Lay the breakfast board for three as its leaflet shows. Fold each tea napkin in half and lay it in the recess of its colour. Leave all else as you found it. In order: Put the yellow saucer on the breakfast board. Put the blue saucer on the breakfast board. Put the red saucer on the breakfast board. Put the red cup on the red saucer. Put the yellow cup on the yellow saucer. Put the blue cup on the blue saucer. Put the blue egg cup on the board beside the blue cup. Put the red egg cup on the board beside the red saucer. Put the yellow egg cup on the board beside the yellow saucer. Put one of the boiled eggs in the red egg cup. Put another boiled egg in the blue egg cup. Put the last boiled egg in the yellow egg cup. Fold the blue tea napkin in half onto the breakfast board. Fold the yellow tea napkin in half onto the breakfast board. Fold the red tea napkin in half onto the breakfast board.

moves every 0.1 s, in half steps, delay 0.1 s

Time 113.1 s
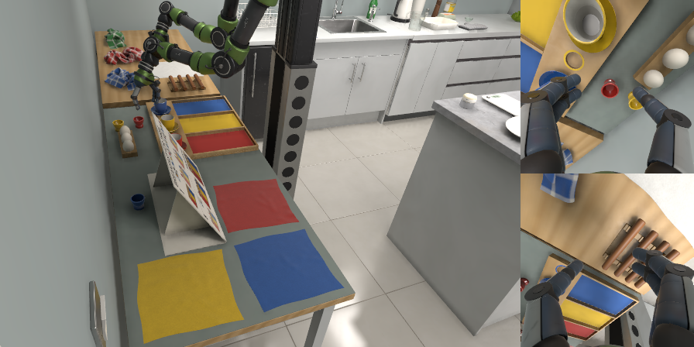C537 R388678717501600500549500587070t500456646i512543647m488543647e469633686 L391688608499600501444500417072t500545645i512456646m488456647e480627586

L503502375500454500500t500496500i500503500m500503500
L504504377500452500500t500501500i500501500m500501500
L504504377500452500500i500501500
L499506376498452501500t500501500
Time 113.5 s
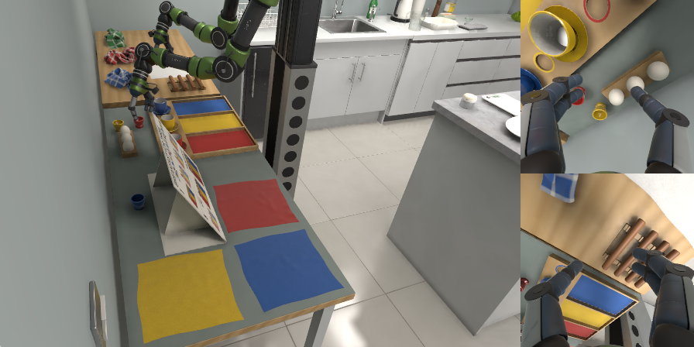C537 R388678717501600500549500587070t500456646i512543647m488543647e469633687 L391689587499600501468501405069t500543645i512458646m488457647e480628581

L496508373498454501500
L495510372497454499500t500499500
L495510372499454498500m500501500
L495512372500452500500
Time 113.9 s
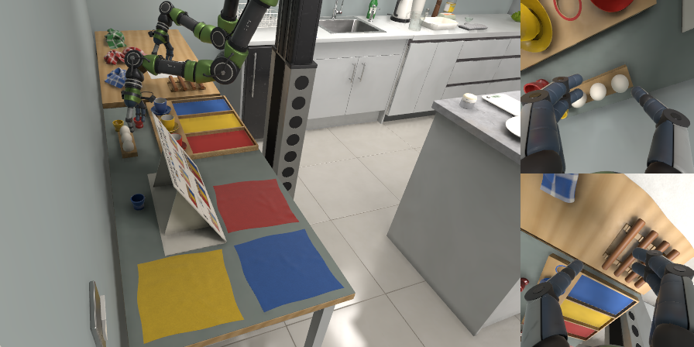C537 R388678717501600500549500587070t500456646i512543647m488543647e469633687 L389691567499600500494500400069t500543645i512458646m488457647e477627575

L495512372500452500500t500496500i500504500m500503500
L497514371498452501500t500499500i500502500m500502500
L504512372498456501500t500496500i500503500m500503500
L512512371498458501500t500499500i500501500m500501500
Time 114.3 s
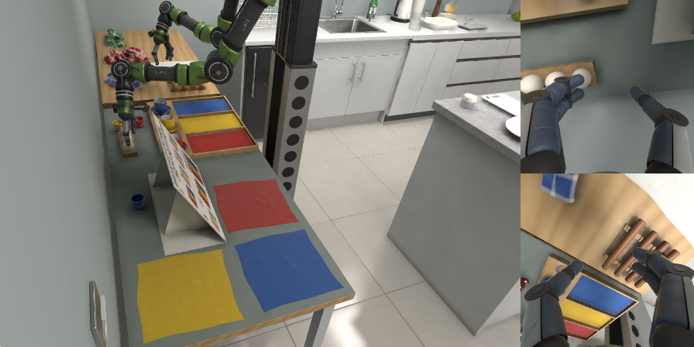C537 R388678717501600500549500587070t500456646i512543647m488543647e469633687 L388693546499600500521500402064t500541645i512460646m488460647e471624569

L523514371498460501500t500501500i500500501
L532516371500462500500t500501500i500499500
L539516372500466500500
L544514374500468500500
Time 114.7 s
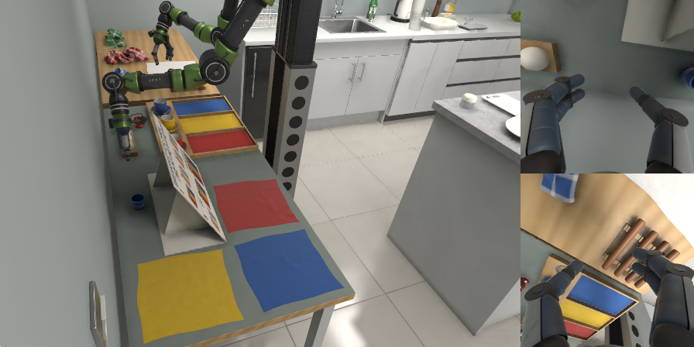C537 R388678717501600500549500587070t500456646i512543647m488543647e469633687 L392696524499600500542501409064t500541645i512460647m488460647e468622560

L548514379498470501500
L549510385498470501500
L550508394497472499500
L550506398499472498500
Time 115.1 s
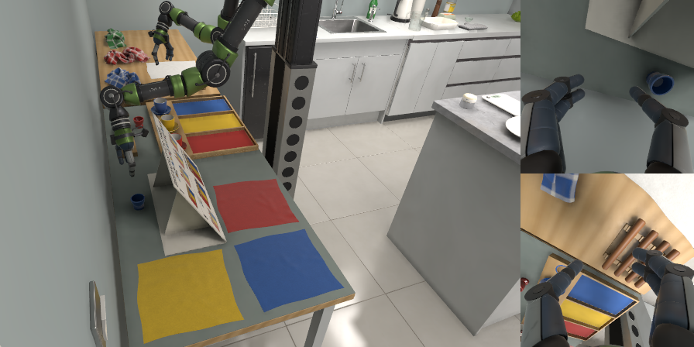C537 R388678717501600500549500587070t500456646i512543647m488543647e469633687 L400698505499600500557500418064t500541645i512460647m488460647e468621552

L552508404499472498500
L551506411500470500500
L548510420498472501500
L543514433498478501500
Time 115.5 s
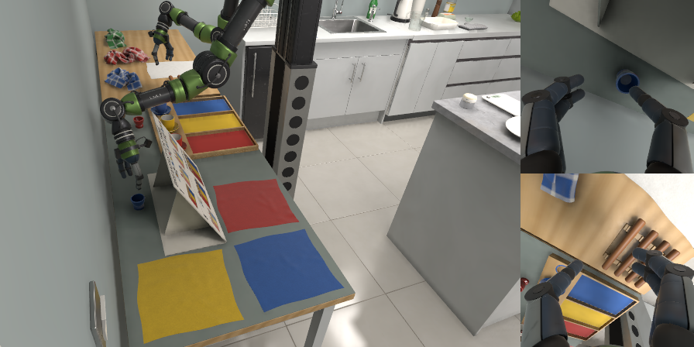C537 R388678716501600500549500587070t500456646i512543647m488543647e469633687 L408699490499600500570500428064t500541645i512460647m488460647e468618545

L529516455498486501500
L517514478
hold
L502502499
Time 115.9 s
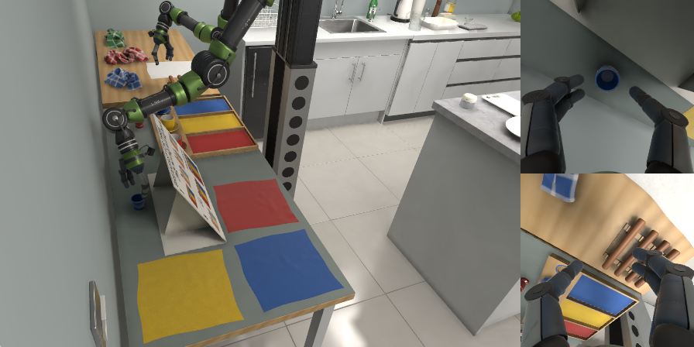C537 R388677716501600500549500587070t500456646i512543647m488543647e469633687 L411702484499600499574500433064t500541645i512460647m488460647e467617541

L503500501500500500500
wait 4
L501498502
hold
hold
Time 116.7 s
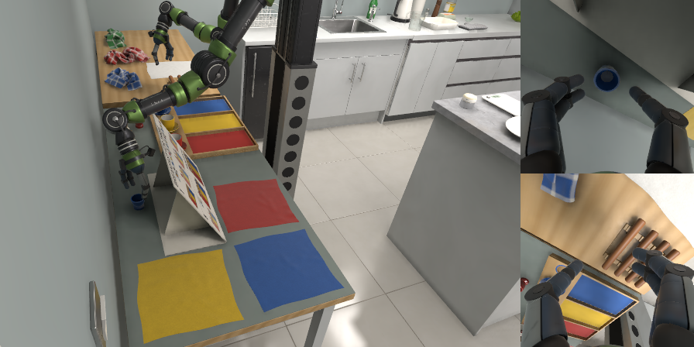C537 R388678716501600500549500587070t500456646i512543647m488543647e469633686 L411702485499600499574500433064t500541645i512460647m488460647e467617541

L503502501
L503506501
L503514501
L503520501
L502524499
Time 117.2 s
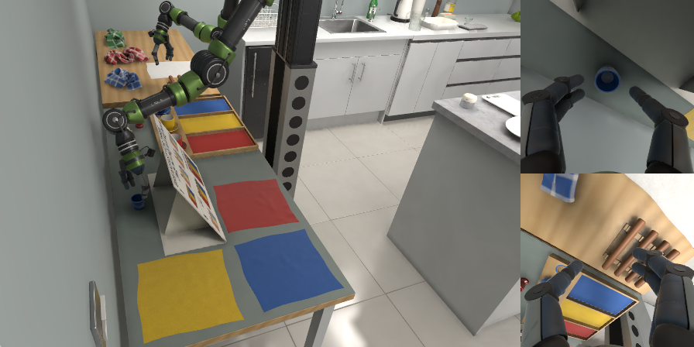C537 R388678716501600500549500587070t500456646i512543647m488543647e469633687 L411704485499600499574500433064t500541645i512460647m488460647e466616541

L500526500
L500526500
L501526502
L503522501
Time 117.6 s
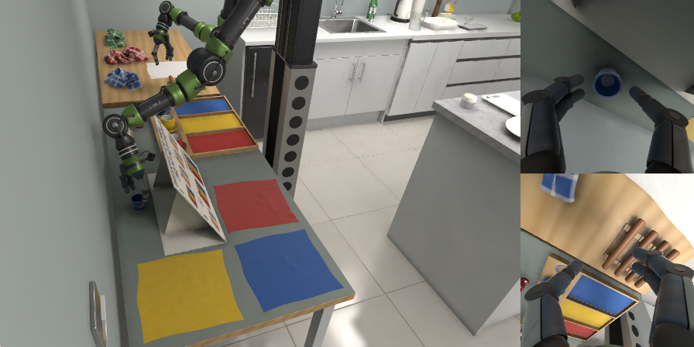C537 R388678716501600500549500587070t500456646i512543647m488543647e469633687 L411708485499600499574500433064t500541645i512460647m488460647e463613539

L503514501500500500500
L503508501
hold
hold
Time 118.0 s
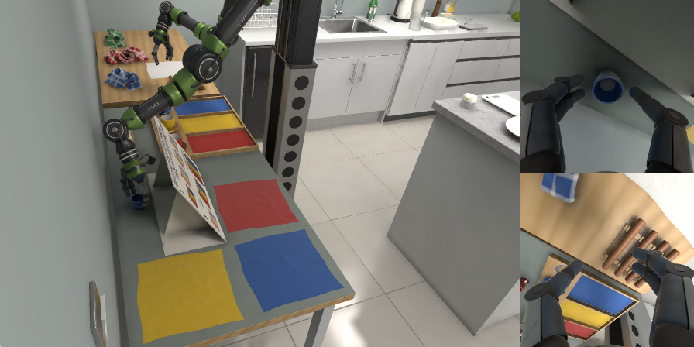C537 R388678716501600500549500587070t500456646i512543647m488543647e469633686 L411711485499600499574500433064t500541645i512460647m488460647e461611537

hold
hold
Lt500492500i500508500m500508500
Lt500488500i500512500m500512500
Lt500488500i500512500m500512500
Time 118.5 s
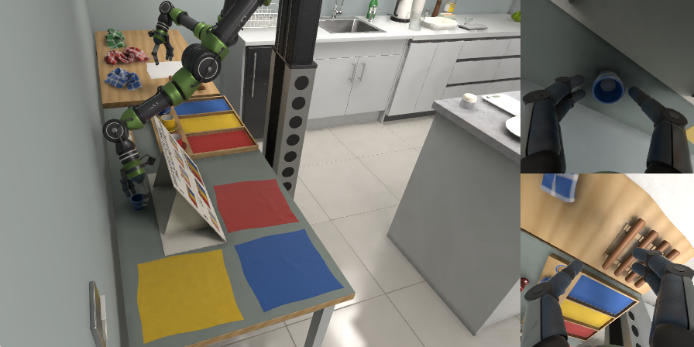C537 R388678716501600500549500587070t500456646i512543647m488543647e469633687 L411711485499600499574500433052t500535646i512465647m488466647e460610537

Lt500489500i500512500m500511500
Lt500499499i500500499m500501499
Lt500497498i500500499m500502499
Lt500496498i500500499
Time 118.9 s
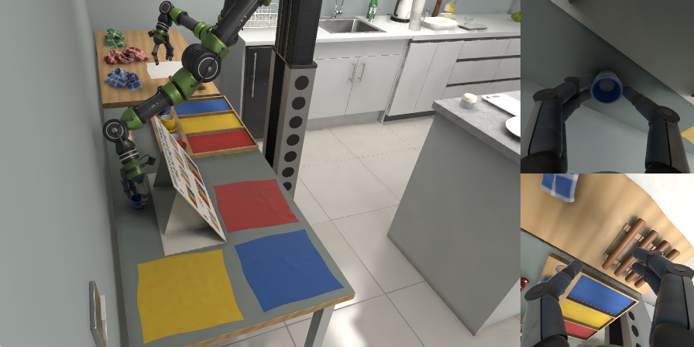C537 R388678716501600500549500587070t500456646i512543647m488543647e469633687 L411711485499600499574500433042t500530645i512471646m488471646e460610537

Lt500493499i500504499m500505499
Li500505499m500506499
hold
hold
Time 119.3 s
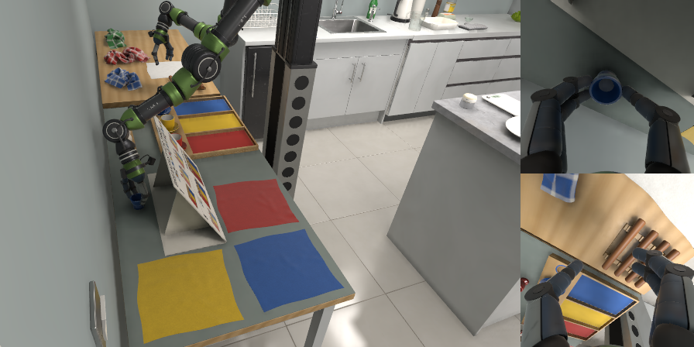C537 R388678716501600500549500587070t500456646i512543647m488543647e469633687 L411711485499600499574500433040t500528645i512471646m488471646e460610537

L503492501
L503484501
L503472501
L503460503
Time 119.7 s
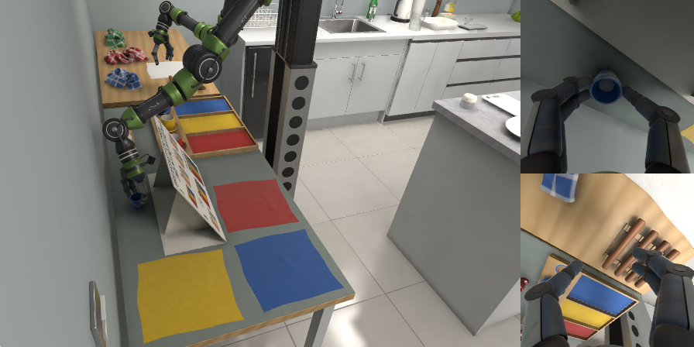C537 R388678716501600500549500587070t500456646i512543647m488543647e469633687 L411710485500600499574500433040t500528645i512472646m488471646e461611538

L501448506
L497446514500504500500
L486452534500512500500
L472462556500518500500
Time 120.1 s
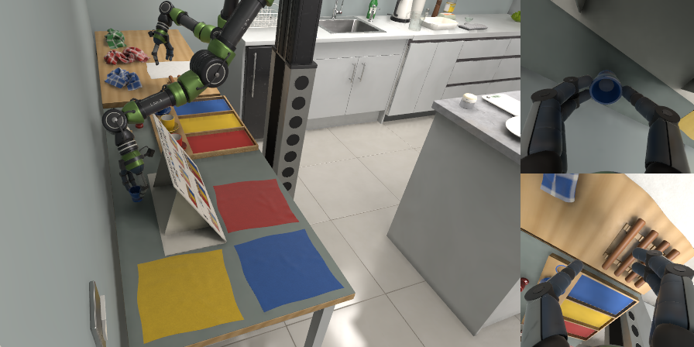C537 R388677716501600500549500587070t500456646i512543647m488543647e469633687 L410701487499600499573500431040t500528645i512472646m488471646e467617543

L463472575500524500500
L456480584500528500500
L455484593500530500500
L457484601502532499500
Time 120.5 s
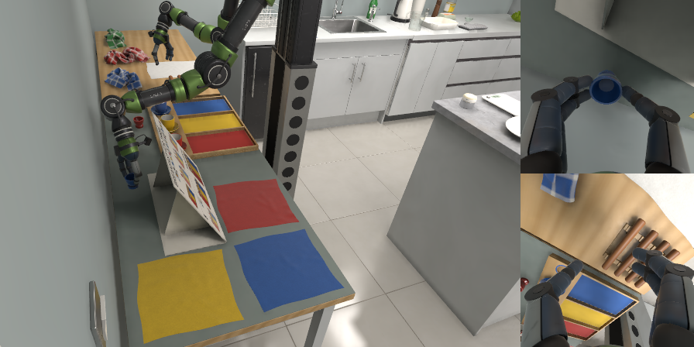C537 R388678716501600500549500587070t500456646i512543647m488543647e469633687 L404698497499600499563500423040t500528645i512472646m488471646e468620548

L456484610502532499500
L456482615500532500500
L458482620500534500500
L460478624501534502500
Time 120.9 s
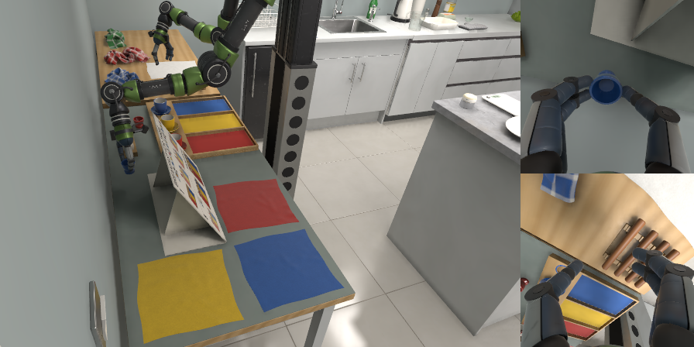C537 R388678717501600500549500587070t500456646i512543647m488543647e469633687 L396695515500600499548499412040t500528645i512472646m488471646e469622556

L465478626503538501500
L469476626503540501500
L478476625500542500500
L488478623500544500500
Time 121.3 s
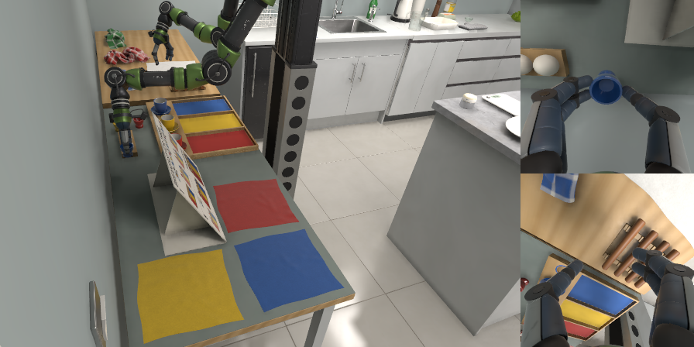C537 R388678717501600500549500587070t500456646i512543647m488543647e469633686 L390691539499600499526500403040t500528645i512472646m488471646e471624566

L497478619500546500500
L503480614502548499500
L506480611502548499500
L505482609503548501500
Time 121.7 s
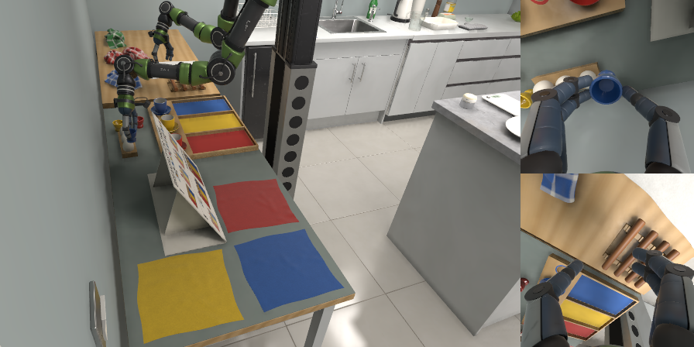C537 R388678717501600500549500587070t500456646i512543647m488543647e469633687 L389688558500600499499499400040t500528645i512472646m488471646e476627573

L505484609501548502500
L503486608501546502500
L501488604500546500500
L500490600502546499500
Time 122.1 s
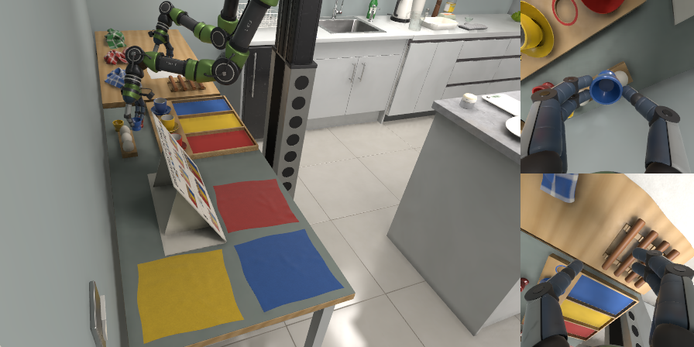C537 R388678717501600500549500587070t500456646i512543647m488543647e469633687 L389686576499600499473499404040t500528645i512472646m488471646e480628578

L499492598502548499500
L496494597502548499500
L494496598500548500500
L493496599501546502500
